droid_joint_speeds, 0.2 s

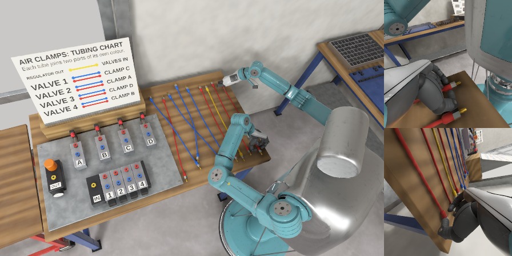R joints 66 29 -41 66 62 -59 -62, 707 -243 15, 45 -21 -87, 37 93 -3, 11, tips 17 29 106, 17 66 108, 6 43 74. L joints 62 1 -65 84 91 -92 -26, 314 -76 1, -45 21 -87, 37 93 3, 11, tips 17 -29 107, 18 -66 107, 6 -44 75. Torso joints 236. Base. Camera 260 646 1125, 28 -43 -86, -70 -71 12

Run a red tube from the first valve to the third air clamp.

[0.00, 0.00, 0.00, 0.00, 0.00, 0.00, 0.00, 0.88, 0.000, 0.000, 0.000, 0.000, 0.000, 0.000, 0.000, 0.000, 0.000, -0.02, 0.00, -0.02, -0.03, -0.02, 0.02, -0.04, 0.88, 0.000, 0.000, 0.000, 0.000, 0.000, 0.000, 0.000, 0.000, 0.000, 0.000, 0.000, 0.000, 0.00]
